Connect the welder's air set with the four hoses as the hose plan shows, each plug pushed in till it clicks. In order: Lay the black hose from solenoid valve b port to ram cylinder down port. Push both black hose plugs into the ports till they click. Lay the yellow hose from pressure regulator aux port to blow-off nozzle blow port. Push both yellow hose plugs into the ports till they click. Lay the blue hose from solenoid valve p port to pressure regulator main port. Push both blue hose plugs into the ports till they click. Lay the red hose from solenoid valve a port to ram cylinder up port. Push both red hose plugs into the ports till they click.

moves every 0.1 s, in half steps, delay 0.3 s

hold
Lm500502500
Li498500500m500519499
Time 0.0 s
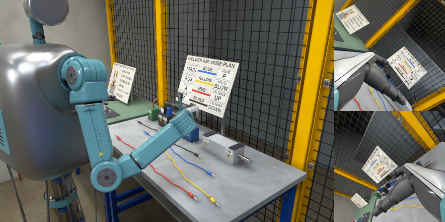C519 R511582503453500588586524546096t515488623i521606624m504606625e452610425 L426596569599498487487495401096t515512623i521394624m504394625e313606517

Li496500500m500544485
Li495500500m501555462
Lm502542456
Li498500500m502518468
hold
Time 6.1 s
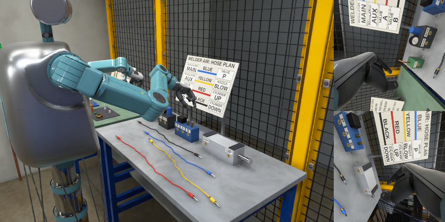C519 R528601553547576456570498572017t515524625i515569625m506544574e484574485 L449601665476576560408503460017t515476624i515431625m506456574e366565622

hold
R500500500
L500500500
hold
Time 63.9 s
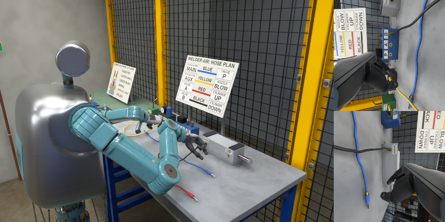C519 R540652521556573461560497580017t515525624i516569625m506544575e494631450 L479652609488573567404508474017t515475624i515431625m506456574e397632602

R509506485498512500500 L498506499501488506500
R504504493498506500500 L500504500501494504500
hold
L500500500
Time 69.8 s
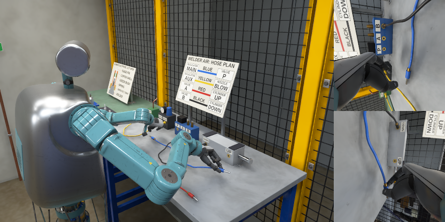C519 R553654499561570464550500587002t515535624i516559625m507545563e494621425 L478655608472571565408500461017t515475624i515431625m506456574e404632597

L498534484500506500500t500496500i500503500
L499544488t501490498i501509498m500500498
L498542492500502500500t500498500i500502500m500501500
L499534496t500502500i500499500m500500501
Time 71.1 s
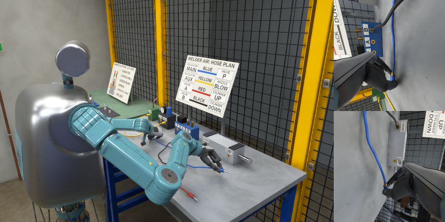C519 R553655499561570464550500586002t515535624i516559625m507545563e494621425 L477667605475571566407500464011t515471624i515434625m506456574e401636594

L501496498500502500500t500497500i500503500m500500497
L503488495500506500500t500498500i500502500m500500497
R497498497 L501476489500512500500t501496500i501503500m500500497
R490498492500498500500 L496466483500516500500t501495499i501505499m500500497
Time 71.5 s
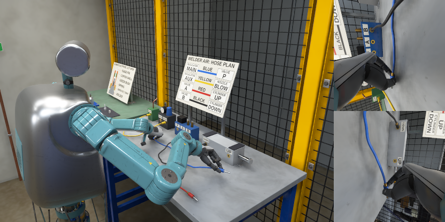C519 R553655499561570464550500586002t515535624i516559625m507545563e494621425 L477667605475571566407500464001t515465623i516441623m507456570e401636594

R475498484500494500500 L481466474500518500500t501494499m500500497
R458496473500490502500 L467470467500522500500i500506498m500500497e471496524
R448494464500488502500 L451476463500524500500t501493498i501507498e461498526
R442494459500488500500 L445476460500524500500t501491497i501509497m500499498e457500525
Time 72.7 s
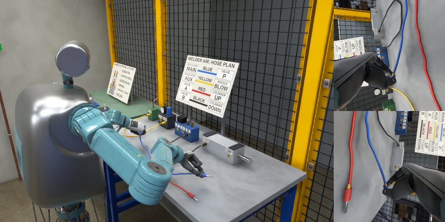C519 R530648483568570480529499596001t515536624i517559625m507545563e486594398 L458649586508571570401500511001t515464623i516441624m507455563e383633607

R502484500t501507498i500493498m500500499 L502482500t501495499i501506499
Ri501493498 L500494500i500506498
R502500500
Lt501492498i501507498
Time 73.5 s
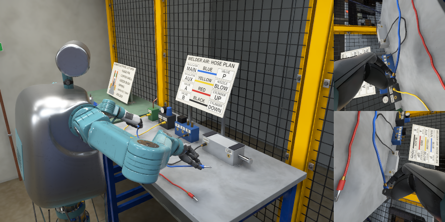C519 R529639482570571489516500599002t515535624i516559625m507545562e484582395 L458639585518571569403501525002t516465624i516441625m507455562e383630610

hold
hold
hold
hold
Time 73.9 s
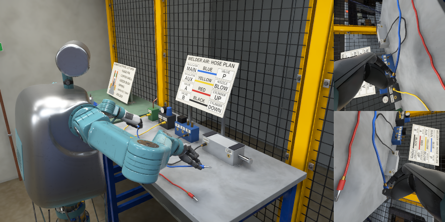C519 R529639482570571489516500599002t515535624i516559625m507545562e484582395 L458639585518571568403501525001t516464624i516440625m507455562e383630610

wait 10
Lt500493498i501509497m500500501
hold
hold
hold
hold
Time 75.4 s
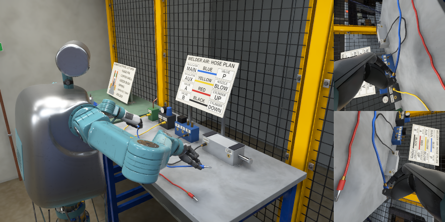C519 R529639482570571489516500599002t515535624i516559625m507545562e484582395 L458639585518571568403501525001t515464624i516441625m507455562e383630610

hold
hold
B500502500
B501511500
B502526500
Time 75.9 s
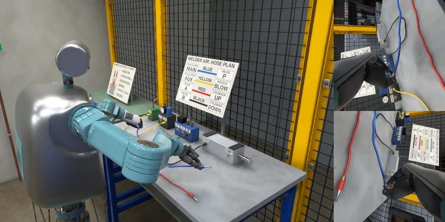C519 R529639482570571489516500599002t515535624i516559625m507545562e484582395 L458639585518571569403501525002t515465624i516441625m507455563e383630610

B504540499
B505550499
B505553499
B504550500
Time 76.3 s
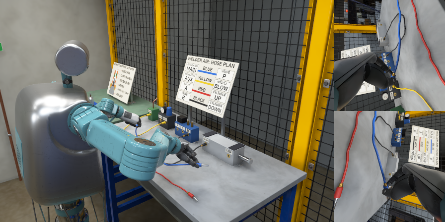C519 R523639493570571489516500599002t515535624i516559625m507545562e478582404 L451639596518571569403501525002t515465624i516441625m507455563e378630619

B504542500
B503529499
B501512499
hold
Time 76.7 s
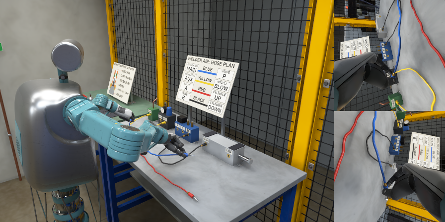C519 R513639510570571488517500599002t515535624i516559625m507545562e467582423 L441639613518571568403501525002t515465624i516441625m507455563e367630638

hold
hold
hold
hold
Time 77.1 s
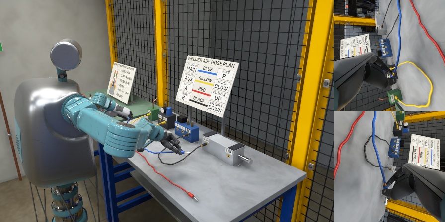C519 R512640512569571488517500599002t515535624i516559625m507545562e466582426 L440639615518571568403501525002t515465624i516441625m507455563e366630641

hold
hold
hold
hold
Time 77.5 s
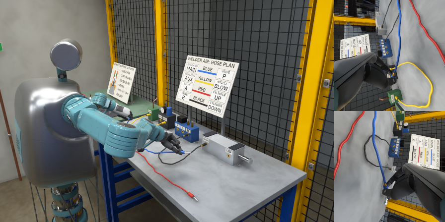C519 R512639512570571488517500599002t515535624i516559625m507545562e466582426 L440639615518571568403501525002t515465624i516441625m507455563e366630641

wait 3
R497500513500498500500 L503502503500502500500
R495502528500494500500 L508502508500506500500
R492504551500486500500 L515504517500512500500
R489508571500482500500 L521506526500516500500
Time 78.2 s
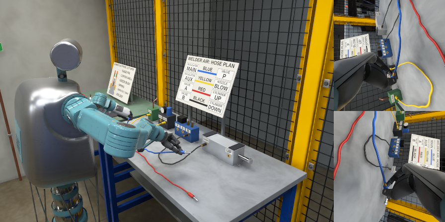C519 R511639513570571489516500599002t515535624i516559625m507545562e466583426 L441639616518571568403501525002t515465624i516441625m507455563e366630641

R485508588500478500500 L526510530500520500500
R482508601500476500500 L529510532500524500500
R481508606500474500500 L531510533500524500500t500490497i501510497
R481508606500474500500 L532510535500524500500t501488496i502512496
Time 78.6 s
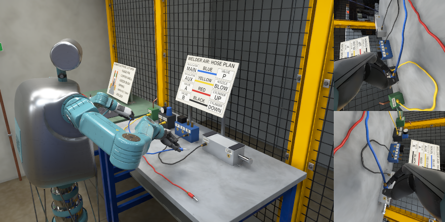C519 R509641528570571497504500600002t515535624i516559625m507545562e471602433 L445641620525571566407500536002t515465624i516441625m507455563e360626645

R483508605500474500500 L532508535500524498500t501486495i502513495
R483508605502474500500 L530508536498524499500t502484494i503515494
R483508605502474500500t500509497i501491497m500500501 L530510536498524500500t503483494i503516494
R483508605500474500500t500511496i501489496 L530510536500524500500t503482493i503517493
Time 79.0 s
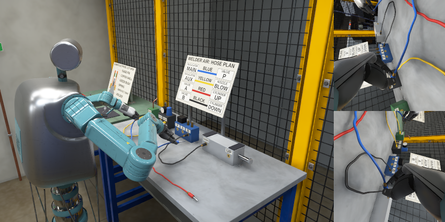C519 R506643548570571509487500599002t515535624i516559625m507545562e477618452 L451643627535570562413500550001t514464624i516441625m507455563e355621649

R483508605500474500500t501513496i502487496 L531510533500524500500
R483510603502474500500t502514495i503486495 L530510536500524500500
R483510603502474500500t502516495i503484494 L529510534500524500500t502488496i501511496
R485510603500474500500t503518494i503482493 L531510533500524500500t502493498i501507498m500500499
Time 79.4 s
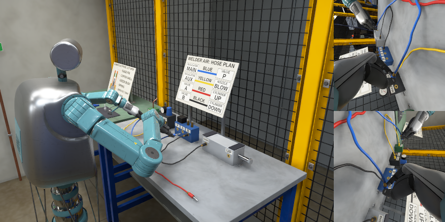C519 R502644572567571522468500595002t514535624i516559625m507545563e480624472 L458645634545571554423500564000t514464624i517442625m507455563e353615652

R487512596500476500500i502483493 L531514533500522500500
R490516583502480500500 L528518530500518500500
R499526562502486500500t503518493 L525526525500514498500
R506534542500492500500 L521534519500508498500m500500501
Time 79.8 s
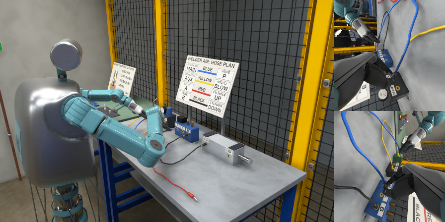C519 R498647595562571534451501587001t514536624i517558625m507545563e482624490 L465647641554571545436500577001t515464624i516441625m507455562e356611654

R510538524500496502500 L516538515500504500500
R511536512t503515495i503486495 L513536509
R510528506t502509497i501491497m500500499 L510528506
R507518502t502507498i501493498 L505518503
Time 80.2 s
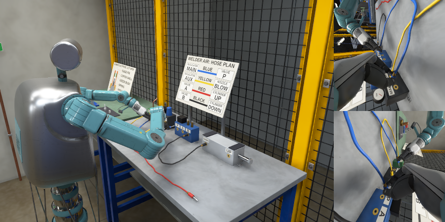C519 R498653607559571540443501582001t514536624i516558625m507545563e480624499 L471653646558571540443500582001t515465624i516441625m507455562e360612653

L502508501
R500502500
hold
hold
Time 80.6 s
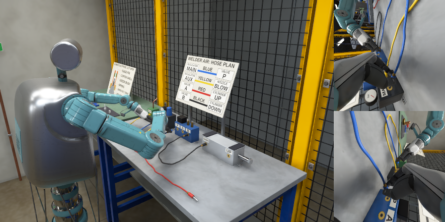C519 R500658609558571540443500582002t514535624i516559625m507545562e479625500 L472659647558571540443500582001t515465624i516441625m507455563e362613652

R503500495
R504502493
hold
hold
hold
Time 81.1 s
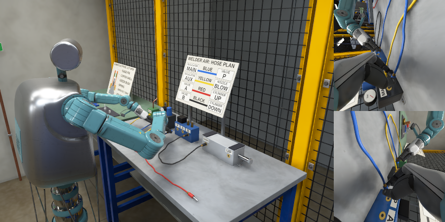C519 R500658608558571540443500582002t514535624i516559625m507545562e480625499 L472659647558571540443500582001t515465624i516441625m507455563e362613652

hold
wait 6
Rt503508498i501493498m500500501
hold
hold
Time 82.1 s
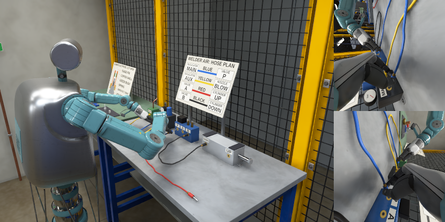C519 R500658608558571540443500582002t514535624i516559625m507545562e480625499 L472659647558571540443500582001t515465624i516441625m507455563e362613652

hold
hold
hold
hold
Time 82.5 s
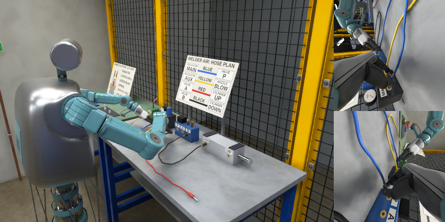C519 R500658608558571540443500582002t516535624i516559625m507545563e480625499 L472659647558571540443500582001t515465624i516441625m507455563e362613652

hold
hold
hold
hold
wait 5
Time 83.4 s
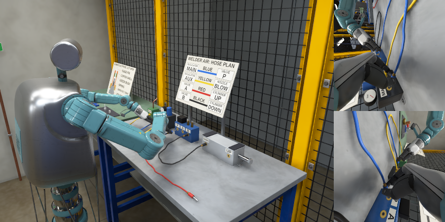C519 R500658608558571540443500582002t516535624i516559625m507545563e480625499 L472659647558571540443500582001t515465624i516441625m507455563e362613652

hold
hold
Rt500508497
hold
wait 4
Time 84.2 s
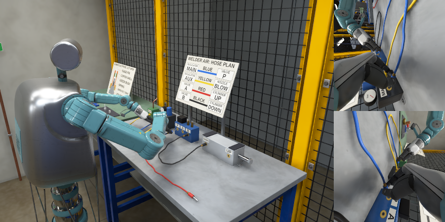C519 R500658608558571540443500582002t515535624i516559625m507545563e480625499 L472659647558571540443500582001t515465624i516441625m507455563e362613652

hold
hold
hold
hold
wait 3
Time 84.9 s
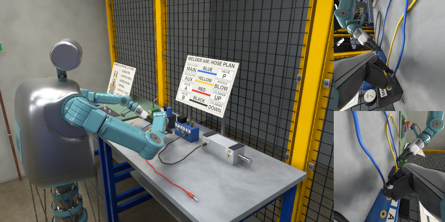C519 R500658608558571540443500582002t515535624i516559625m507545563e480625499 L472659647558571540443500582001t515465624i516441625m507455563e362613652

hold
Lt503492498i501507498
hold
hold
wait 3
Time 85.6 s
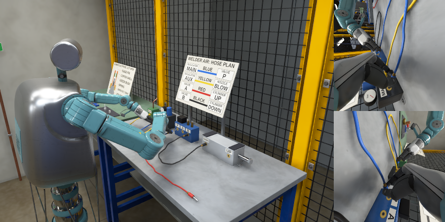C519 R500658608558571540443500582002t515535624i516559625m507545563e480625499 L472659647558571540443500582001t516465624i516441625m507455563e362613652

hold
R503498503497500503500 L504496501497500505500
R506496509494500508500 L510494499496500507500
R508494515490500511500 L516492500494500510500
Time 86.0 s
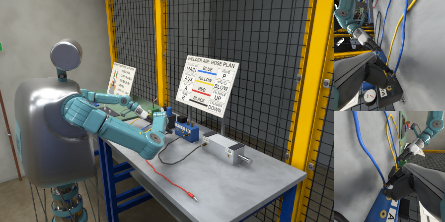C519 R500658608558571540443500582002t515535624i516559625m507545563e480625499 L472659647558571540443500582001t516465624i516441625m507455563e362613652

R510494516491500513500 L517494502492500510500
R510496514 L516494506
R511498510 L514498507499500502500t500492498
R510498506t502508498 L510498506
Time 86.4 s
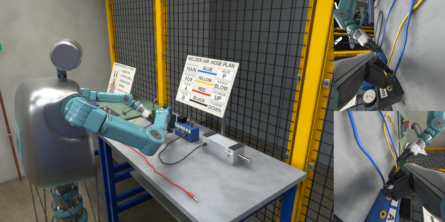C519 R502657610553577536443501582002t515535624i516559625m507545563e481621504 L475657647553576537443500582001t516465624i516441625m507455563e367612652

R507498504 L507498504
hold
Li501508497
hold
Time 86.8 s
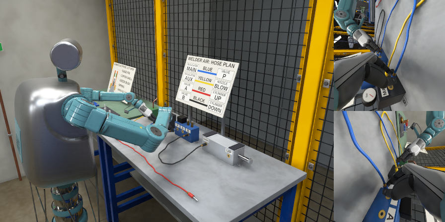C519 R504657612552578536443500582002t515535624i516559625m507545563e481620506 L477657648553577536443500582001t516464624i516441625m507455563e370612651

hold
R502500501 L500500502
R504500501 L500500506
R504500501 L500500508
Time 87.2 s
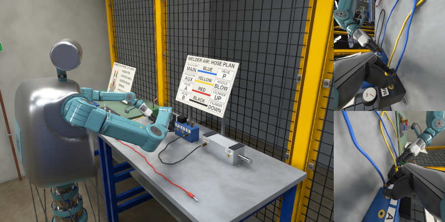C519 R504657612552578536443500582002t515535624i516559625m507545563e481620506 L478657649553577536443500582001t515465624i516442625m507455563e370612651

R506502500 L502502508
R505502503 L503504505
R503502503t502506499i501494498 Lt501494498i501505499
Rt500502499i500498499 L503504503t500498500i500501500
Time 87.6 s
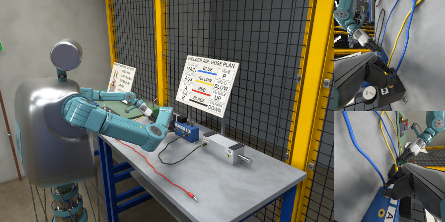C519 R505657612552578536443500582002t515535624i516559625m507545563e481620507 L478657650553577536443500582000t516464624i516442624m507455563e370612651

Rt500499500i500501500 Lt500501500i500499500
Ri500502500 Lt500502500i500499500
Rt500498500i500502500 Lt500503500i500498500
Rt500498500i500503500 Lt500503500i500498500
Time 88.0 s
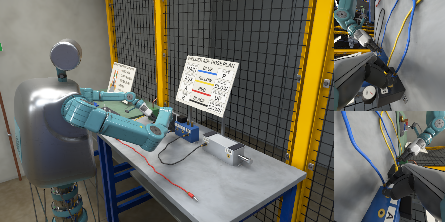C519 R505657612552578536443500582003t515534624i516560625m507545563e480620507 L478657650553577536443500582001t516464625i516441625m507455563e370612651

Rt500496500i500504500 Lt500505500i500496500
R500500500t500496500m500500502 Lt500503500i500496500
Ri499502500m500499505 Lt500503500i500498500m500500501
Rm500498507 Lt500502500m500501505
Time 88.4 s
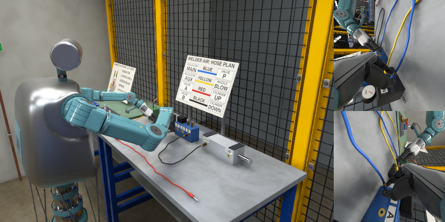C519 R505658612552578536443500582007t515532624i516563625m507545563e480620507 L478658651553577536443500582006t516468624i516438625m507455563e370612651

R500502498499500502500t500498500i499501500m500498505 L500500498499500502500t500503500i499499500m500500506
R492502494492500510500m500498504 L495502495491500513500i499498501m500501504e511486501
R485502491488500517500i500501500m500499503 L488502493485500522500m499500502
R485502491486500520500 L488502495481500530500m499500502
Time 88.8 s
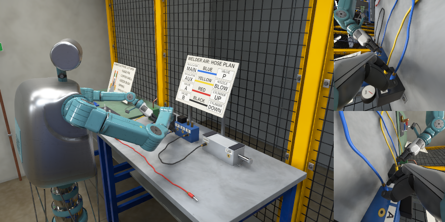C519 R505658612552578535443500582010t515529624i515565625m507543569e480619507 L478658650552577536443500582010t515471624i516436625m507456567e371612650

R490502494485500522500 L493502498479500530500
R497500497485500522500m499501501 L500498500481500530500m500500502
R500500500485500520500 L502498501482500527500m500500502
R500498502491500513500m500501501 L502498501488500517500m500500502
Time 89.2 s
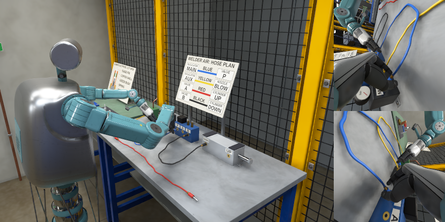C519 R502658610540588527443500582012t515528624i515566625m507542572e481617510 L475659649536590525443500582013t515473624i515434626m506456570e377608650

Rm500501501 Lm500500502
R500500500m500501501 L500500500m500500502
Rm500501501 Lm500500502
Lm500500502
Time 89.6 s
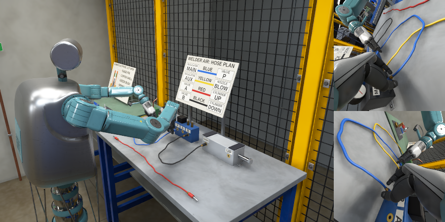C519 R502659610531593521443500582012t515528624i515567625m506543573e480614515 L475659649524596516443500582013t515473624i515434626m506456572e384606647

L501500498
R501500498t500502500i500498500 L503500495t500497500i500504500
Rt500505500i500495500 Lt500495500i501506500
Lt500495500i501507500
Rt500504500i500495500 L500500500500498500500t500495500i501507500
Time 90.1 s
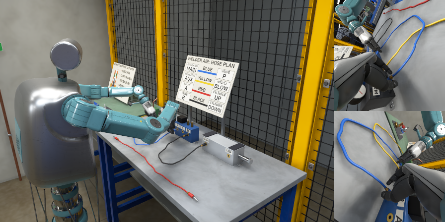C519 R502659610531593521443500582013t515528624i515567625m506543574e480614515 L475659648524596517443500582012t515473624i515434626m506456574e384606647

Rt500504500i500495500 Lt499496500i500507500
Rt500504500i500495500 Lt499496500i500507500
Rt500504500i501495500 Lt500495500i501507499
Rt500504500i501495500 Lt501497499i501505498
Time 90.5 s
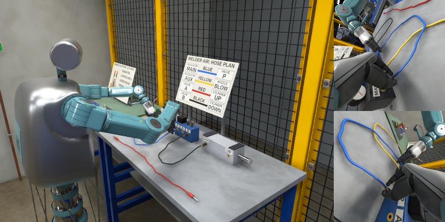C519 R502659610531593521443500582005t515533624i516561625m506544574e480614514 L476658648524596517443500582003t516467625i516442626m506456574e384606647

Rt500499500 Lt501490497i502510496m500500498
Rt500504498i500495498 Lt501486495i502515494m500500497
Rt501509497i501491496m500500497 Lt501485496i502516495m500500497
Rt501514495i502489495 L500500500t501486496m500500497
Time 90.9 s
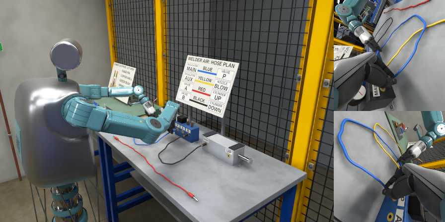C519 R502659610531593521443500582000t515536625i516557626m506544574e480614514 L476658648524596517442500582000t515466625i516446626m506456574e384606647

Rt501513496i502488495m500500497 Lm500500497
R499496502m500500497 L500498502t501484495i503515494m500500497
R499494504i502488496m500500497 L500494502m500500497
R501494504m500500497 L502494501
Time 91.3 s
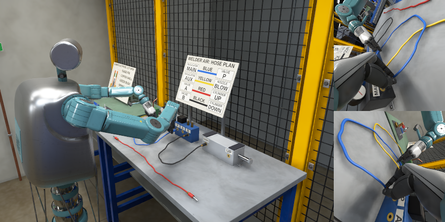C519 R502659610531593521443500582000t515537624i516555625m506544571e480614514 L476659648524596517442500582000t515466625i516448626m506456570e384606647

R503496505m500500497 L505496503m500500497
R505498505 L507498504
R507498504m500500497 L508498506m500500497
R510500506 L508498506
